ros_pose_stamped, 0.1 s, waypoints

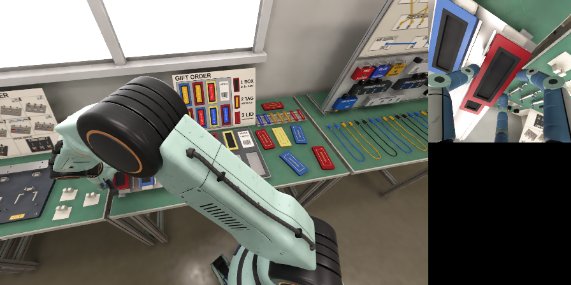R 526 300 925, 37 -16 -92, 39 92 0, 61, tips 0 -44 147, 28 22 145, -27 23 146. Base. Head -34 51. Camera 36 168 1525, 53 -35 -77, -55 -83 0
pose: {position: {x: 0.5258, y: 0.3005, z: 0.9249}, orientation: {x: 0.194, y: 0.959, z: -0.041, w: 0.202}}
gripper: {position: 0.0608}
thumb: {thumb_x: 0.0000, thumb_y: -0.0438, thumb_z: 0.1466}
index: {index_x: 0.0281, index_y: 0.0221, index_z: 0.1454}
middle: {middle_x: -0.0268, middle_y: 0.0233, middle_z: 0.1455}
base: {forward: 0.0000, left: 0.0000, turn_left: 0.000}
head: {pan: -0.588, tilt: 0.886}

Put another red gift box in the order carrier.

pose: {position: {x: 0.5147, y: 0.2931, z: 0.9419}, orientation: {x: 0.197, y: 0.960, z: -0.042, w: 0.195}}
gripper: {position: 0.0465}
thumb: {thumb_x: 0.0000, thumb_y: -0.0350, thumb_z: 0.1452}
index: {index_x: 0.0276, index_y: 0.0166, index_z: 0.1454}
middle: {middle_x: -0.0268, middle_y: 0.0193, middle_z: 0.1455}
